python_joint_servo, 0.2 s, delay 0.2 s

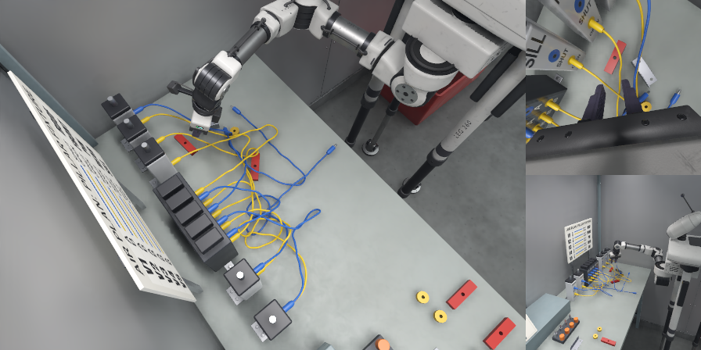R joints 82 96 -81 100 79 -89 64, 726 -326 1012, 25 -26 -93, -73 -68 -1, 29. Torso joints 638. Base. Camera 885 192 1846, -23 -32 -92, -76 64 -3
arm.servo_j([1.436, 1.684, -1.405, 1.740, 1.385, -1.553, 1.120])
arm.gripper.move(0.029)
torso.move(0.638)
base.move(0.000, 0.000, 0.000)

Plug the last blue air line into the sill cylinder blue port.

arm.servo_j([1.448, 1.723, -1.408, 1.718, 1.520, -1.742, 1.731])
arm.gripper.move(0.021)
